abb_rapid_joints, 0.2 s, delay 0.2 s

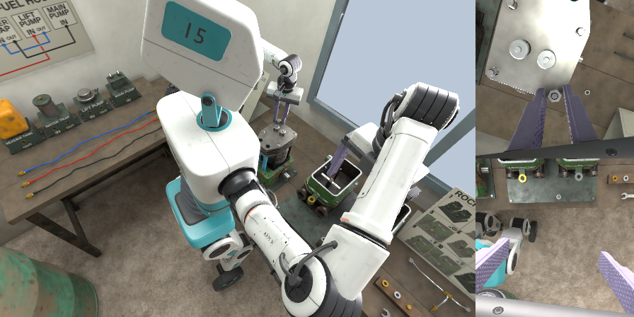R joints 18 129 24 103 -38 115 -152, 247 -365 536, 0 0 -100, 0 -100 0, 128. L joints 113 30 -100 107 -71 86 114, 406 97 288, 0 0 -100, -64 77 0, 25. Torso joints 372. Base. Camera -118 -462 1036, 29 51 -81, 87 -49 1
T_ROB_R: MoveAbsJ [17.7,128.7,23.7,103.3,-38.1,115.1,-152.1], vmax, fine, tool0;
T_ROB_R: g_MoveTo 128.0;
T_ROB_L: MoveAbsJ [112.6,30.3,-99.9,107.2,-70.8,86.1,114.1], vmax, fine, tool0;
T_ROB_L: g_MoveTo 25.2;
Set_torso [372.0];
Set_base [0.0,0.0,0.0];

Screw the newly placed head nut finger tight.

T_ROB_R: MoveAbsJ [17.7,128.7,23.7,103.2,-38.1,115.2,-152.1], vmax, fine, tool0;
T_ROB_L: MoveAbsJ [115.0,30.0,-102.6,107.4,-69.3,84.1,141.6], vmax, fine, tool0;
T_ROB_L: g_MoveTo 0.2;
Set_base [-0.2,0.0,0.0];
